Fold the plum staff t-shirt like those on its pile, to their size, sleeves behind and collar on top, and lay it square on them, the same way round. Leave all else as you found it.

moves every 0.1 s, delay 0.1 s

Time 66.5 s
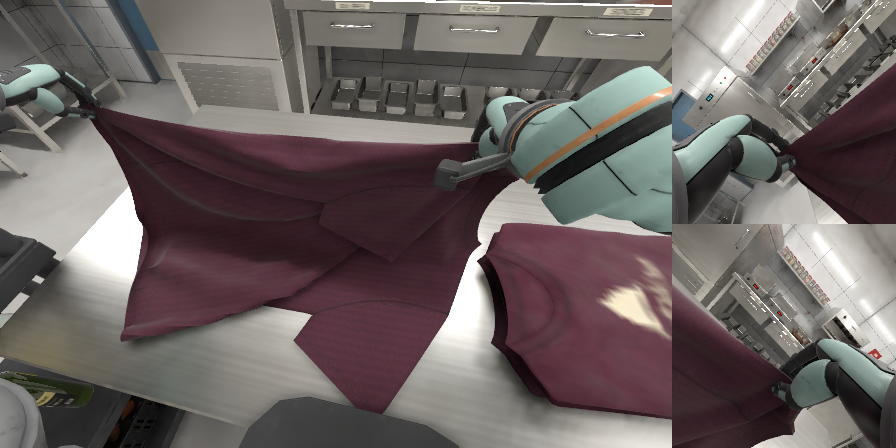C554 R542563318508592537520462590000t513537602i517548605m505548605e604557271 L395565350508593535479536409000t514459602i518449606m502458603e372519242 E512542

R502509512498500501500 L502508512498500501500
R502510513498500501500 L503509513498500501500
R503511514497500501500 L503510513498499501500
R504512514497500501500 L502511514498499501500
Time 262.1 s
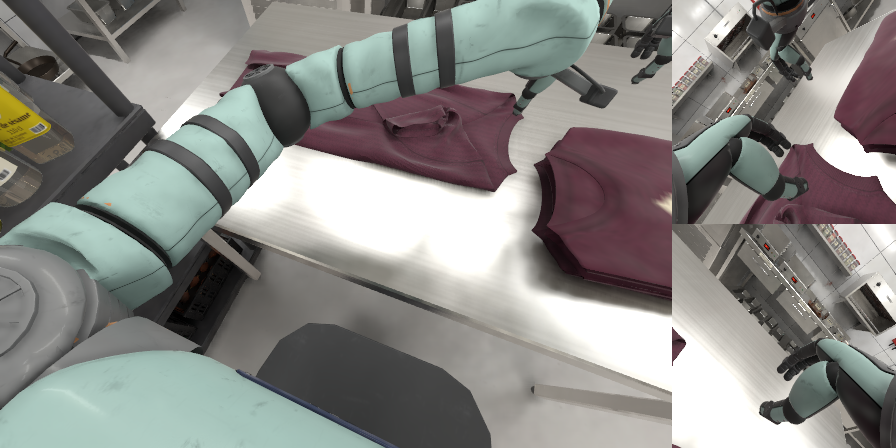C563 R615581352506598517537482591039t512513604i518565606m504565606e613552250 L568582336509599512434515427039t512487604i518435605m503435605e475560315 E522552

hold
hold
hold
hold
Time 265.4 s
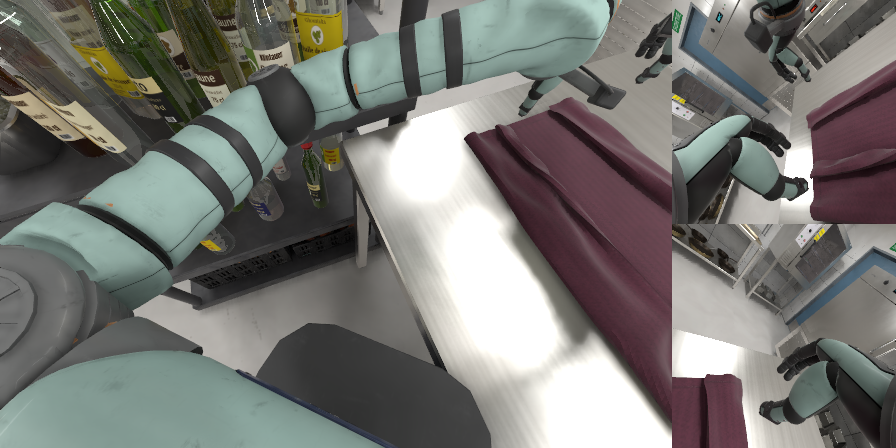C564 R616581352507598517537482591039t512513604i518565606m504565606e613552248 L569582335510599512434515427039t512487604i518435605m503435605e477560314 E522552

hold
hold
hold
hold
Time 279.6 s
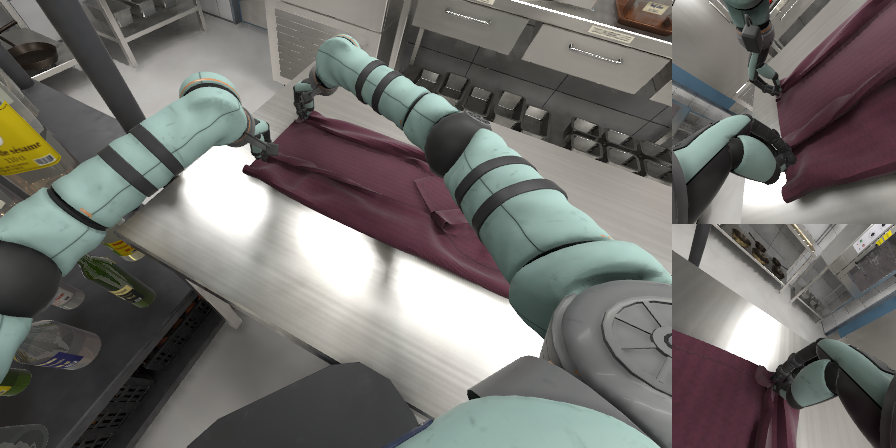C557 R489614398500600500438499578000t512540601i519546605m503546604e548566322 L471608351499600499483499401000t511453596i517461599m504461595e422572269 E476546

L500495499t500538508i501473506m499470508
Lt499544508i501468506m499467509
Lt501546509i501463507m499465511
Lt501546505i499464503m500465507
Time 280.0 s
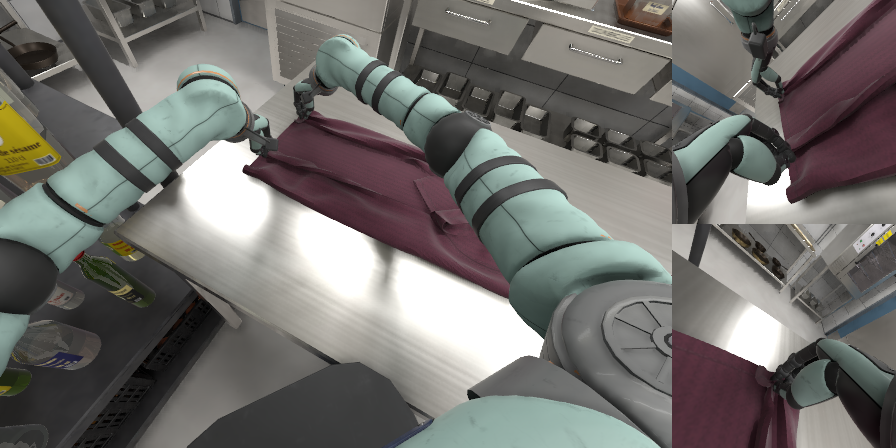C557 R489614398500600500438499578000t512540601i519546605m503546604e548566322 L471606351499600499483499401000t512461599i518451603m503449599e422571270 E476546

Lt502524499i499479499m501480501
Lt501515498i499488498m501486500
Li500494498
hold
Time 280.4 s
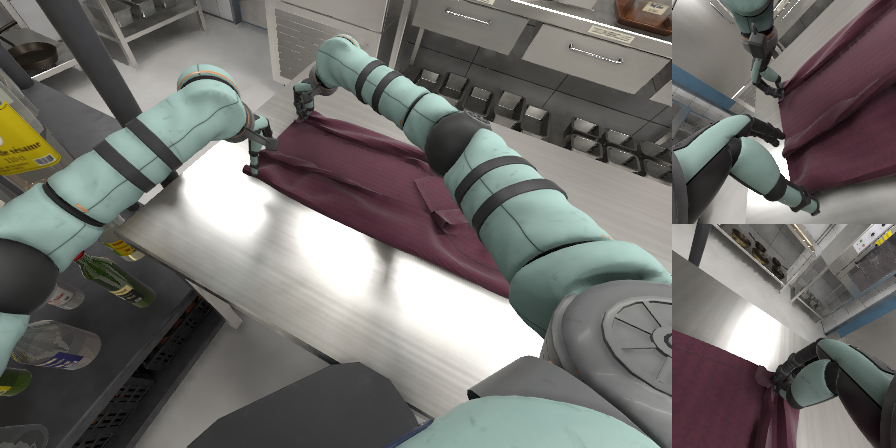C557 R489614398500600500438499578000t512540601i519546605m503547604e548566322 L471606351499600499483499401080t513507604i518413605m504414605e422571270 E476546

hold
Rt504522487i497480489m501491495 L499501499t500496501i500502500m500503499
Rt504519490i497482491m501492496 L498503499500501500500t500492502m500501500
Rt503517492i497484493m500493497 L498505499500502500500t500486503i500505501m500503500
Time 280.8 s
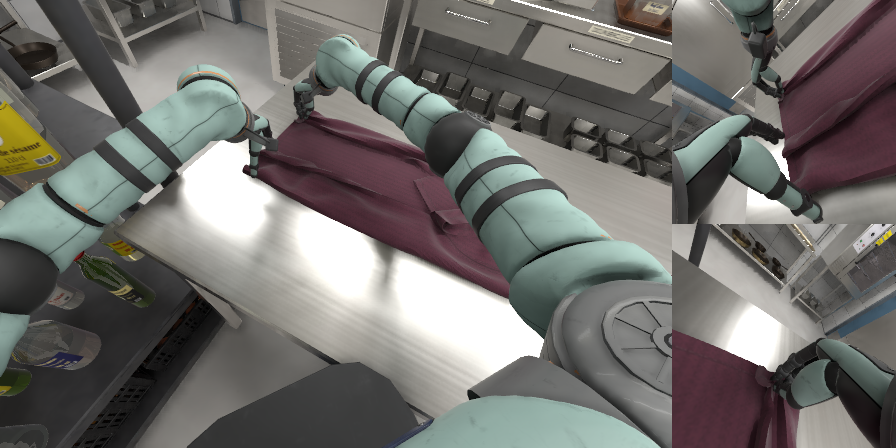C557 R489614398500600500438499578000t512540601i519546605m504547604e548566322 L470607351499600499483499401080t513510603i518414605m504412605e422572270 E476546

Rt503515493i498485493 L498506499500502500500t500494500i500501499m500504500
Rt503514494i496486494m500493497 L498507499500502500500t500492499i500505499m500510500
L498507499t500493499i500504498m500512500
Rt502513494i494488495 L498505499500501500500t500491499m500512500
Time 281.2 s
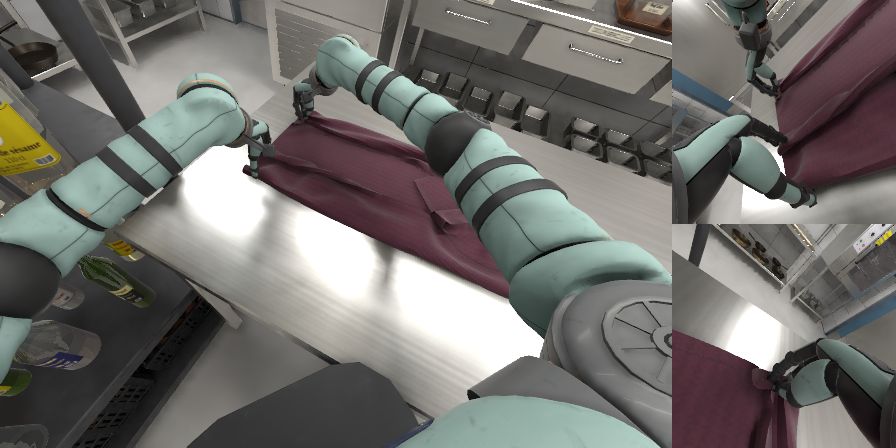C557 R489614398500600500438499578000t513540602i522545605m503547605e548566322 L470610351499600498480498402067t513499605i517421607m504417605e421573269 E476546

Rm501494497 L498504499500502500500t500495500i500506499m500512500
Rt504512494 Lt500495500i500504500m500505500
Li500505500m500504500
Rt504511495 Li500505500
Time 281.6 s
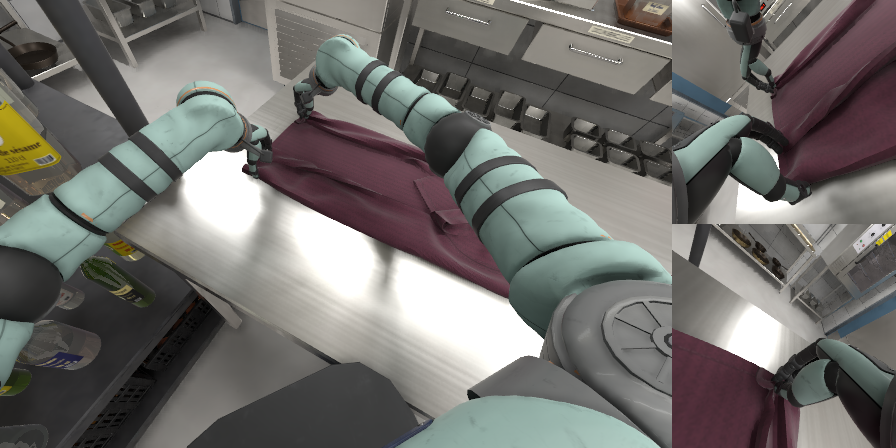C557 R489614398500600500438499578000t510540602i518546605m503547605e548566322 L469612351499600498478498402048t513491604i517428605m504431605e421574269 E476546

Lt500497500i500502500
L500499499t500499500i500502500
L500500499t500496500i500503500m500502500
L500502499t499500500i500501500m500501500
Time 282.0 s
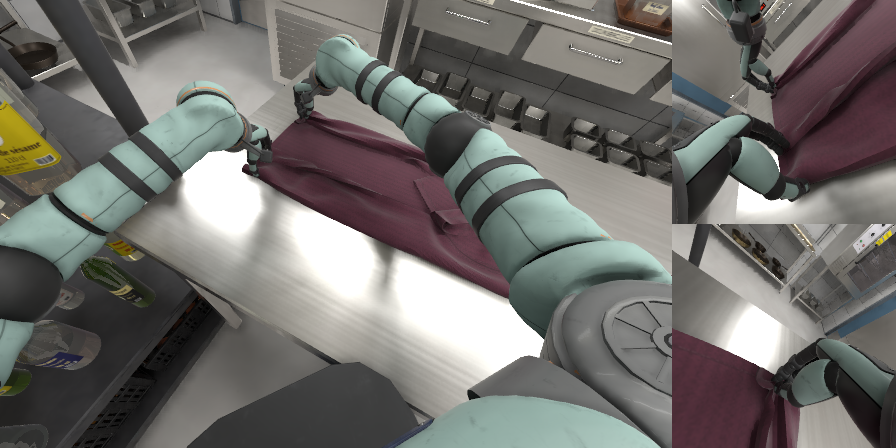C557 R489614398500600501438499578000t510540602i518546605m503547605e548566322 L469612352499600498478498402043t513488604i517432605m504432605e421574269 E476546

L501503499
L501502499t500502500
L500502498t500501500
L500503498
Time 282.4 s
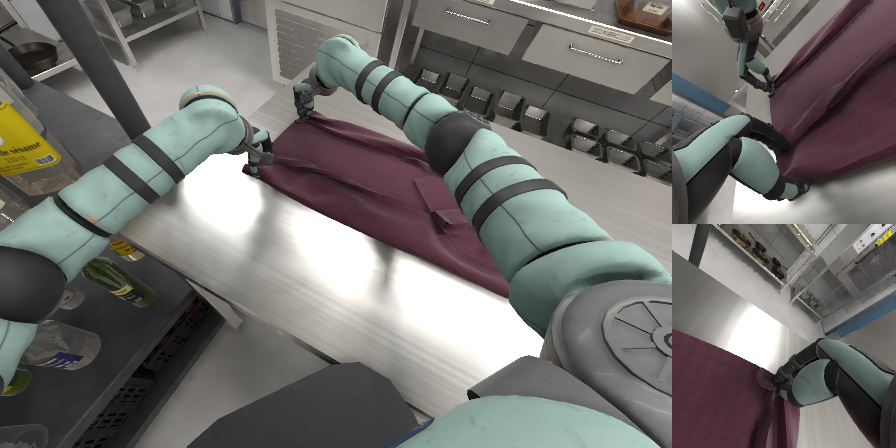C557 R489614398500600501438499578000t510540602i518546605m503547605e548566322 L469614352499600498478498402041t513487604i517433605m504434605e422575268 E476546

L500503499
L500503499
L499503499i501500500
R500498498 L500498499m499499500
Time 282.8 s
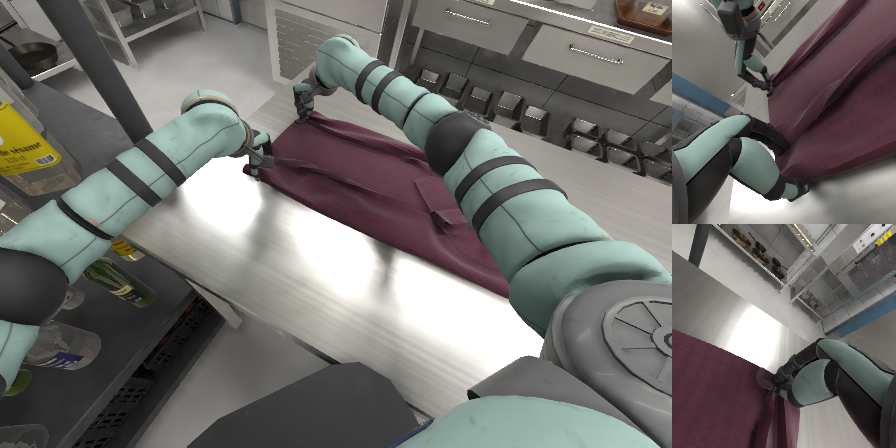C557 R489614398500600501438499578000t510540602i518546605m503547605e548566322 L469615352499600499478499402042t513488605i517433605m504434605e422576268 E476546

hold
R500499499
hold
hold
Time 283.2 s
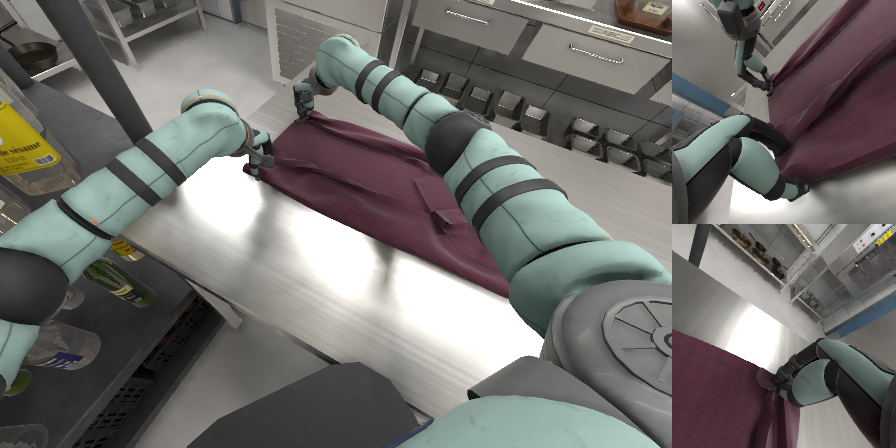C557 R489614398500600500438499578000t510540602i518546605m503547605e548566322 L470615352499600499478498402042t513488605i518433605m503433605e422576268 E476546

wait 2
L499500498m500499501
hold
Lm501500501
L500500499
L500501499
Lt500499500m500501500
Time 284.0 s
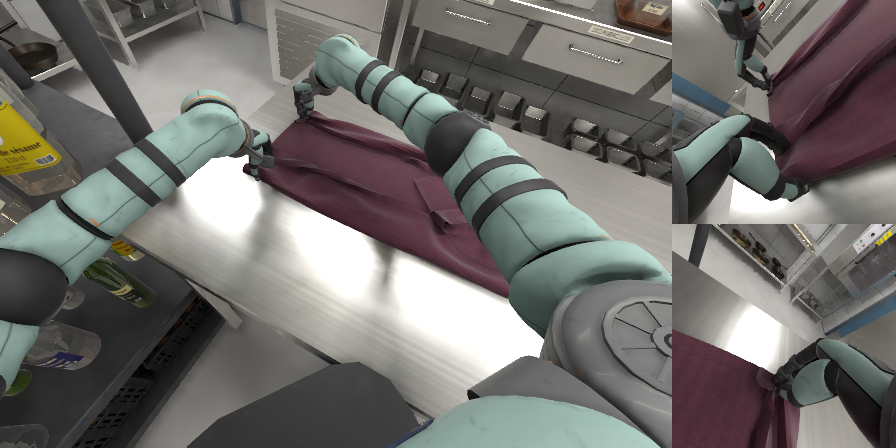C557 R489614398500600501438499578000t510540602i518546605m503547605e548566322 L469615352499600499478499402042t513488605i518433605m504433606e422576268 E476546

L500500499t501492499i500505499m500503499
L500500500t501484498i499510499m500506499
L500500500t501480496i499513498m500507498
L500500500t501484496i499512498m500507499
L500500500t501489497i500510498m500507499
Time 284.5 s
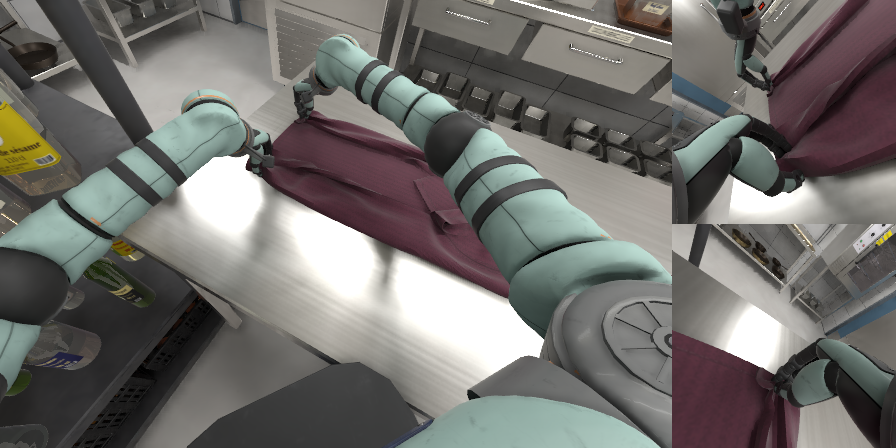C557 R489614398500600500438499578000t510540602i518546605m503547605e548566322 L469615352499600499478499402022t513475603i517441604m504438604e422576268 E476546

L500500500t501493498i500507499m500506500
Lt500494499i500506499m500505500
L499500500t500494499i500506499m500505500
L499500500t500493498i500506498
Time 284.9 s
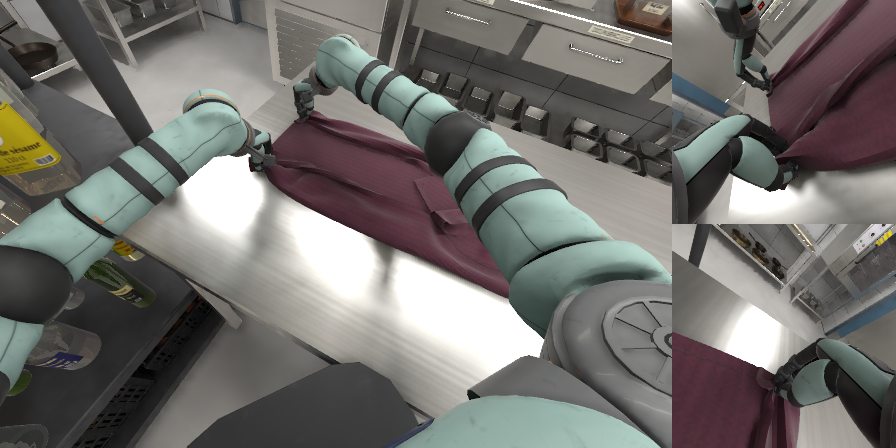C557 R489614398500600500438499578000t510540602i518546605m503547605e548566322 L470616353499600499478498402006t514466601i517449603m504445604e423576269 E476546

L500500500t500492497i500507498m500505499
L500500500i500508498
L499500501m500504499
Lt501492497
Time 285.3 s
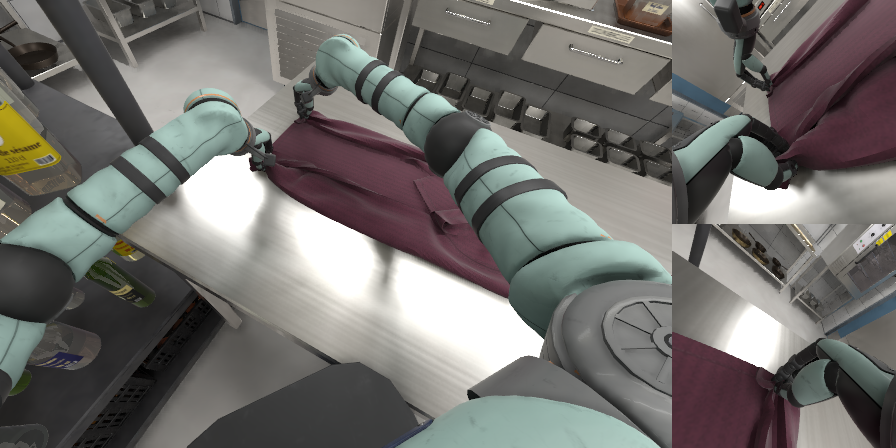C557 R489614398500600501438499578000t510540602i518546605m503547605e548566322 L470616353499600498478498402003t514465601i517450604m504449603e424575269 E476546

L500500500t501491497i500508498m500504500
L500501500t500490497
L500500501i499509497m500504499
Lt500488496m500504499
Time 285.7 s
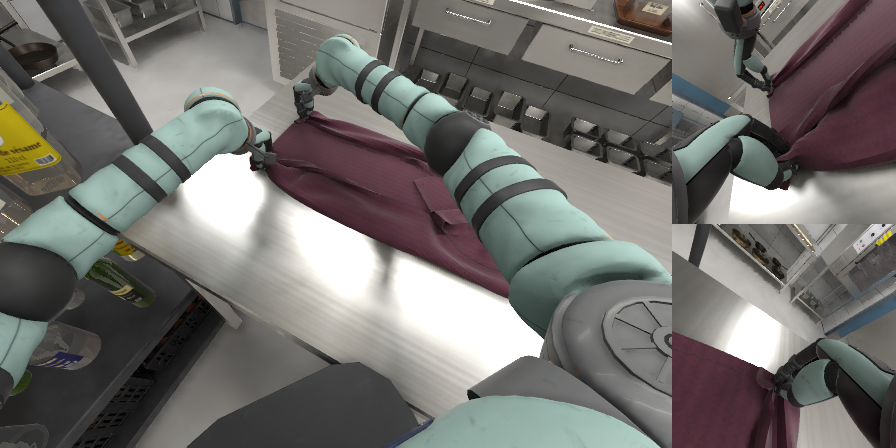C557 R489614398500600501438499578000t510540602i518546605m503547605e548566322 L470616354499600499478498402003t514466602i518451604m504451604e424575269 E476546

L500501500i499509497
Li500510497m500504499
L499500499t501488495
Lm500505498
Lt501487495i500510496
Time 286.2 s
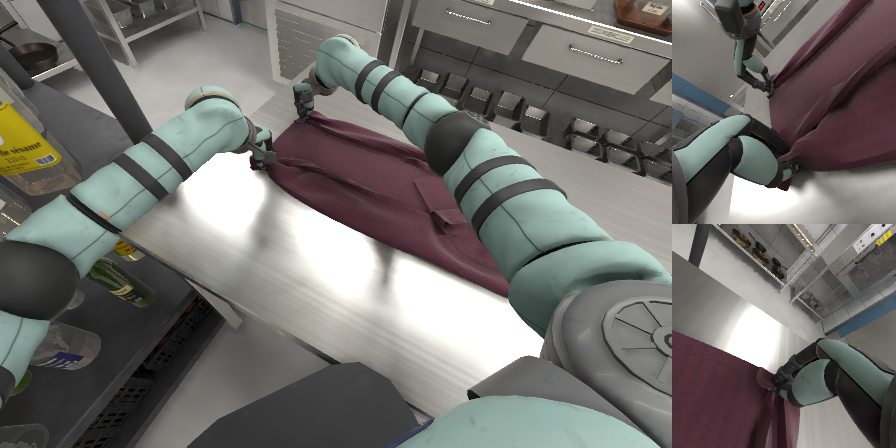C557 R489614398500600501438499578000t510540602i518546605m503547605e548566322 L470615355499600498478498402002t514466603i517451605m504451604e425575270 E476546

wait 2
R504493496502502501500 L502495497502500499500i499511496m500505498
R508488494503504502500 L506489495503500499500
R510486493503504503500 L508486494504499499500
R511486492503503503500 L508485493504499499500
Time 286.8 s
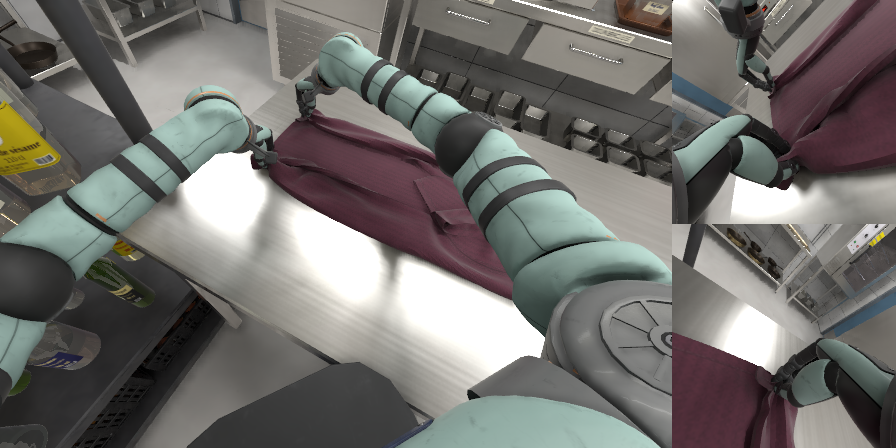C557 R490611397498600503440497580000t510540602i518546605m503547605e554566322 L471613353500600501478501402001t514466603i518451605m503452604e424575269 E476546

R510486492503503502500 L507485492503500500500t500486494
R509487493502503502500 L508486493503500500500
R508487494502503502500 L508487494503500499500
R509488494502503501500 L508488494503499499500
